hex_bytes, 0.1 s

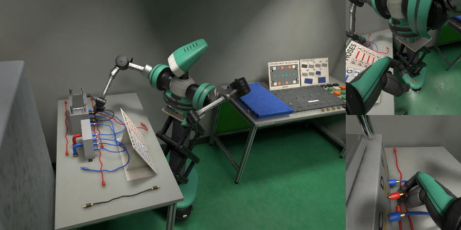R -542 1188 1713, -48 87 -3, 16 13 98, 0, tips 10 37 123, 24 52 126, 6 49 125, -10 41 58, -21 40 52. L 200 950 1251, 38 92 13, 50 -9 -86, 29, tips 15 -25 124, 24 -69 125, 7 -68 125, -10 -40 66, -21 -39 60. Base. Camera 2093, 4 56 83, 100 -8 0

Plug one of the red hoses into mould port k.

8098047ED800800800FFF7FA8177FF800800800800800800800800800800800800800800800800800800B22800800800800800800800800800800800800800800800800800800
